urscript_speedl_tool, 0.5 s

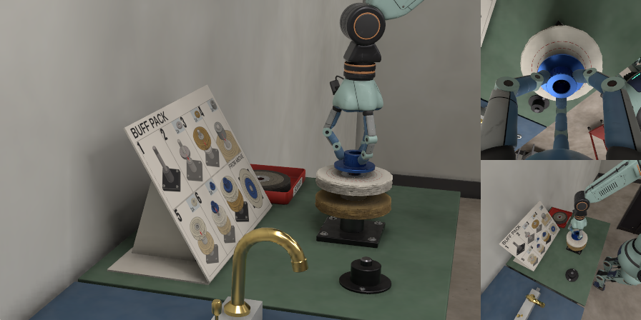R 227 412 1505, -1 100 1, 99 1 -13, 37, tips 0 -26 146, 24 14 146, -23 14 146. Base. Camera 580, 0 27 96, 100 -1 0

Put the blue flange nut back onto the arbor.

speedl(in_tool([-0.001, 0.000, 0.011, 0.00, 0.00, 0.00]), a=5)
rq_move(215)
set_thumb([0.000, 0.000, 0.000])
set_index([-0.003, 0.001, -0.002])
set_middle([0.002, -0.002, 0.000])
set_base([0.000, 0.000, 0.000])
